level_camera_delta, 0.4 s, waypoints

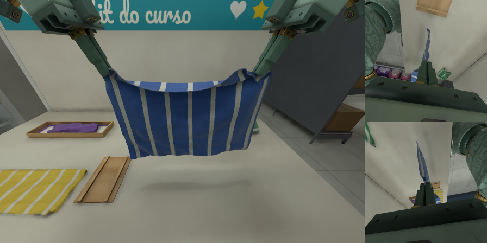R 171 44 290, -35 94 0, 1 0 -100, 2. L -169 44 289, 35 94 0, 0 0 100, 2. Base. Head 0 32. Camera 1211, 0 52 85, 100 0 0

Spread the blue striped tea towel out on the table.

R503505493500500497498 L493503492500499503498
